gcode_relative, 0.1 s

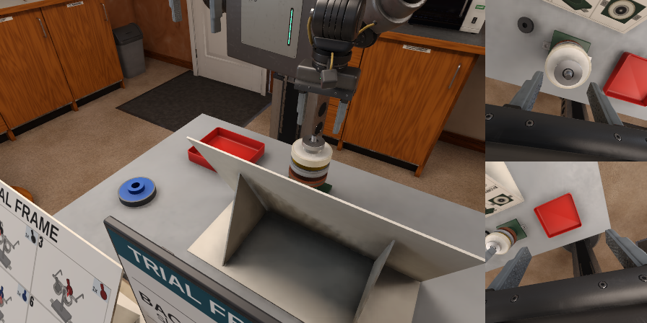R 455 41 370, 0 0 -100, 0 -100 0, 110. L 393 333 209, 0 1 -100, 23 -97 -1, 66. Camera 921 572 553, -59 -50 -63, -65 76 1

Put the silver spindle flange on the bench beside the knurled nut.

T2 G91 G1 X0.5 Y-1.1 Z-6.4 A-0.1 B0.0 C-1.2 S65.6
